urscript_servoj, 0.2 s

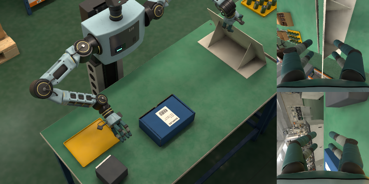R joints 69 84 -118 136 -30 -56 -70, 451 -287 937, 92 0 -40, -40 -1 -92, 30, tips 19 -23 131, 19 23 131, -19 23 131, -19 -23 131. L joints 23 113 -30 106 -101 84 -81, 357 611 1084, -1 50 -87, 0 -87 -50, 52, tips 18 34 131, 19 -34 131, -19 -34 131, -19 34 131. Torso joints 733. Base. Camera 1193 -817 2500, -46 39 -80, 65 76 -1
servoj([1.2106, 1.4745, -2.0560, 2.3787, -0.5259, -0.9806, -1.2141]) # right
rq_move(186) # right
set_thumb([0.019, -0.023, 0.131]) # right
set_index([0.019, 0.023, 0.131]) # right
set_middle([-0.019, 0.023, 0.131]) # right
set_ring([-0.019, -0.023, 0.131]) # right
servoj([0.4067, 1.9723, -0.5155, 1.8486, -1.7597, 1.4667, -1.4220]) # left
rq_move(136) # left
set_thumb([0.018, 0.034, 0.131]) # left
set_index([0.019, -0.034, 0.131]) # left
set_middle([-0.019, -0.034, 0.131]) # left
set_ring([-0.019, 0.034, 0.131]) # left
set_torso([0.733])
set_base([0.000, 0.000, 0.0000])

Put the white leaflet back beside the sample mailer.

set_thumb([0.019, -0.023, 0.132]) # right
servoj([0.4084, 1.9742, -0.5209, 1.8505, -1.7626, 1.4610, -1.4198]) # left
rq_move(135) # left
set_thumb([0.018, 0.035, 0.131]) # left
set_base([0.000, 0.000, -0.0001])
